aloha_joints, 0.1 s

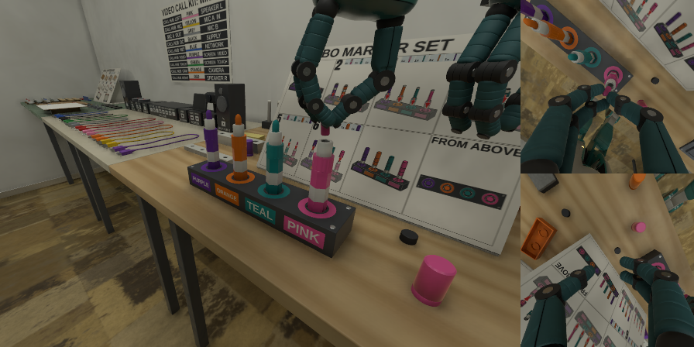R joints 128 35 -97 84 -66 76 103, 496 18 168, 0 0 -100, -84 55 -1, 35, tips 0 -27 146, 12 26 147, -12 26 147. L joints 121 64 -90 118 -76 87 23, 410 155 170, -1 14 -99, 58 -81 -12, 0, tips 0 7 144, 12 -12 146, -12 -3 145. Torso joints 436. Base. Head 40 25. Camera 174 60 206, 70 58 -42, 64 -77 0
[2.105, 1.113, -1.563, 2.067, -1.320, 1.510, 0.402, 0.00, 0.000, 0.007, 0.144, 0.012, -0.012, 0.146, -0.012, -0.003, 0.145, 2.233, 0.615, -1.698, 1.464, -1.151, 1.324, 1.793, 0.28, 0.000, -0.027, 0.146, 0.012, 0.026, 0.147, -0.012, 0.026, 0.147, 0.436, 0.000, 0.000, 0.000, 0.697, 0.429]

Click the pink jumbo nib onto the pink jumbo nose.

[2.121, 1.042, -1.587, 2.022, -1.325, 1.568, 0.423, 0.00, 0.000, 0.002, 0.142, 0.012, -0.004, 0.143, -0.012, -0.002, 0.144, 2.234, 0.615, -1.698, 1.464, -1.151, 1.324, 1.794, 0.28, 0.000, -0.026, 0.146, 0.012, 0.026, 0.147, -0.012, 0.026, 0.147, 0.436, 0.000, 0.000, 0.000, 0.695, 0.429]
